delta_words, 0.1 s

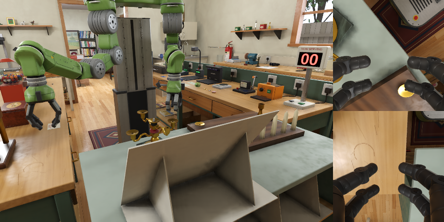R -461 291 713, 0 100 0, 89 0 45, 29, tips 18 -23 147, 18 22 147, -18 22 147, -18 -22 147. L 32 328 950, -1 100 0, 25 0 97, 46, tips 19 31 131, 18 -31 130, -18 -31 130, -18 31 131. Base. Camera 1321, -1 33 94, 100 2 0

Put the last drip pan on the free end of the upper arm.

R right 0 tipaway 0 open 1t500500499i500500500m500500500r500500500 L right 26 down 36 away 14 tipaway 0 open 1t500500500i500500500m500500500r500500500 B500500500
